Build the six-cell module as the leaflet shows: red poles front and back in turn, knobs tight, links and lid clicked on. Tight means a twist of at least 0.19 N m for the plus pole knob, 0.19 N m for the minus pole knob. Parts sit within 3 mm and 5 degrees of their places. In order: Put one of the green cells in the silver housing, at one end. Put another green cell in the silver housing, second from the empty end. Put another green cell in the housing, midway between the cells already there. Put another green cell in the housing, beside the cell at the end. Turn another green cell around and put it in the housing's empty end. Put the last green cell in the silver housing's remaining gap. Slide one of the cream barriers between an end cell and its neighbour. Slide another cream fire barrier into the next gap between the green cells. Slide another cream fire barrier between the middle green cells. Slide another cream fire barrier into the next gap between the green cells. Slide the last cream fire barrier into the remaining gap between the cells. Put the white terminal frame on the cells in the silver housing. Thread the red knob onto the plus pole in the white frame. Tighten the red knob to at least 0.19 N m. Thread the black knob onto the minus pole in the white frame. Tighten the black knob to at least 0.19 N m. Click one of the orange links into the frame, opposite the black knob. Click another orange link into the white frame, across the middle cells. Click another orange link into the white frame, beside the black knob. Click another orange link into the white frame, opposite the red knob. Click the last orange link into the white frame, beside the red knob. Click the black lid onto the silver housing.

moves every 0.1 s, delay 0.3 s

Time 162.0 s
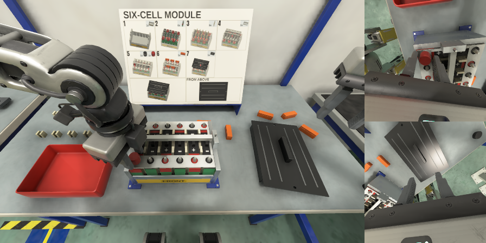C549 R581555297500600500587500451044e629519247 L472578286500600500512500599033e402504285 E500549

L500501500500446500500
L500500500500446500500
L500500500500446500500e502493499
L500500500500446500500
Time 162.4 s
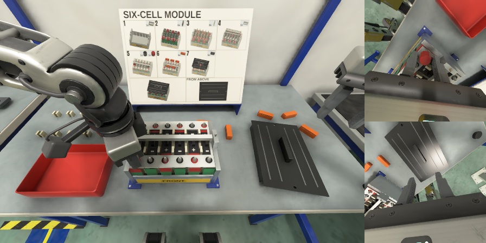C549 R581555297500600500587500451044e629519247 L472578286500600500443500582033e403503285 E500549

L500500500500446500500
L500500500500446500500e503492498
L500500500500446500500
L500500500500446500500
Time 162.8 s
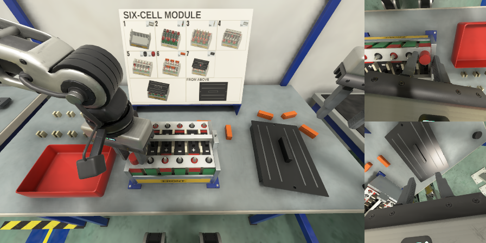C549 R581555297500600500587500451044e629519247 L472578286500600500400500504033e404500284 E500549

L500500500500445500500e504491498
L500500500500447500500
L500500500500458500500
L500500500500471500500
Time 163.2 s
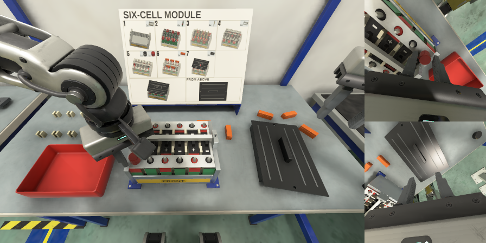C549 R581555297500600500587500451044e629519247 L472578286500600500430500429033e405496283 E500549

L500500500500484500500
hold
hold
L500500500500508500467
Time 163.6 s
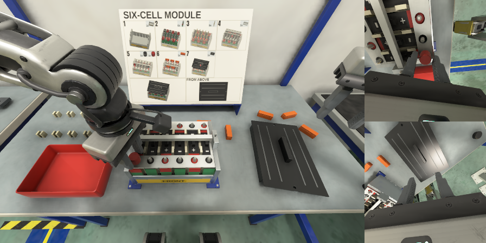C549 R581555297500600500587500451044e629519247 L472578286500600500470500405033e406494283 E500549

L500500500500518500500
L500500500500534500500e499503501
L500500500500547500500
L500500500500553500500
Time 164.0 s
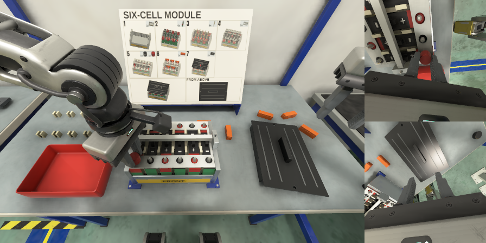C549 R581555297500600500587500451044e629519247 L472578286500600500459500409023e406495283 E500549

L500500499500554500500
L500500499500554500500e498505501
L500500499500555500500
L499500499500555500500
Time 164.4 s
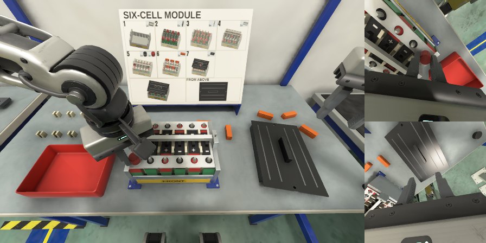C549 R581555297500600500587500451044e629519247 L472578286500600500411500454023e405497284 E500549

L499500499500554500500
L499499499500554500500e498504500
L499499499500554500500
L499499499500554501500
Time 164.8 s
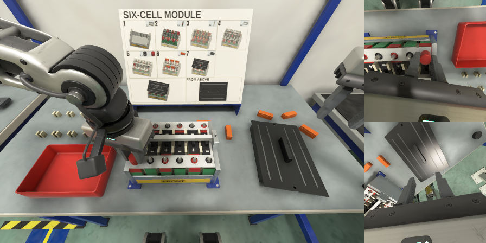C549 R581555297500600500587500451044e628519247 L472578286500600500410500544023e403502285 E500549

L499499499500554501500
L499499500500555500500e498504500
L498499500500555500500
L498499500500554501500
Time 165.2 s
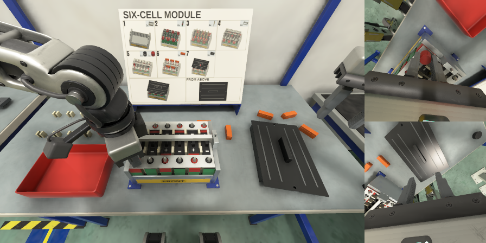C549 R581555297500600500587500451044e629519247 L472578286500600500461500592023e403503285 E500549

L498499500500554501500e500504501
L498499500500554500500
L499499500500554500500
L499499501500554501500e499502501
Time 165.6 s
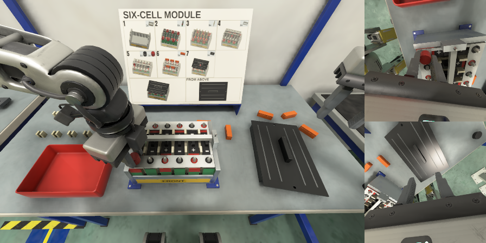C549 R581555297500600500587500451044e629519247 L472578286500600500542500591023e402506286 E500549

L499499501500554501500
L499499501500554500500
L499499501500555500500e499502500
L499499501501555500500
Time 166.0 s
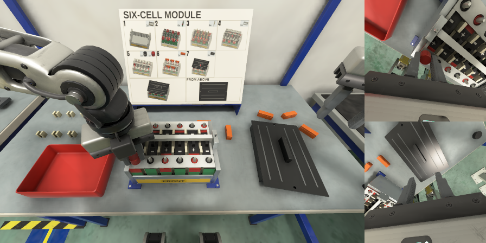C549 R581555297500600500587500451044e629519247 L472578286500600500598500520023e401509286 E500549

L499499501501554500500
L500499501500554500500
L500499501500552500500e500501500
L500499501500542500500
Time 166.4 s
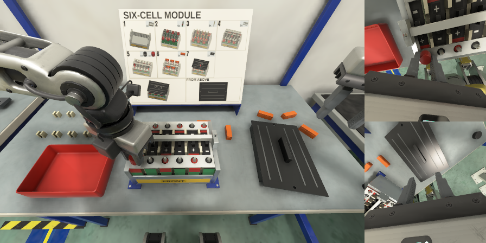C549 R581555297500600500587500451044e629519247 L472578286500600500581500441023e401511286 E500549

L500499500500529500510
L500499500500508500500
L500500500500488500500
L500501500500468500500
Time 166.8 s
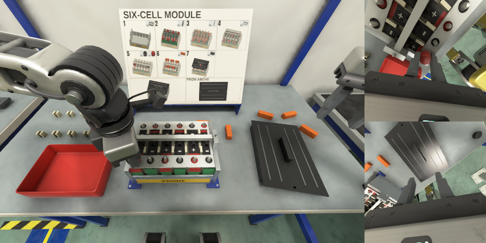C549 R581555297500600500587500451044e629519247 L472578286500600500535500406025e401512286 E500549

L500501500500452500500e503496500
L500500500500446500500
L500500500500446500500e501494499
L500500499500446500500
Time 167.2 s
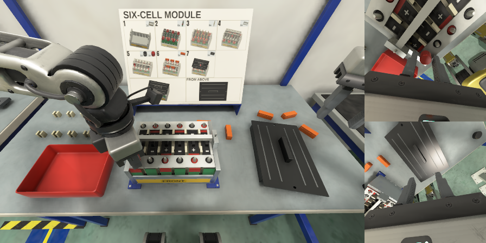C549 R581555297500600500587500451044e629519247 L472578286500600500568500427033e401511286 E500549

L500500500500445500500
L500500500500445500500e501495499
L500500500500445500500
L500500500500446500500
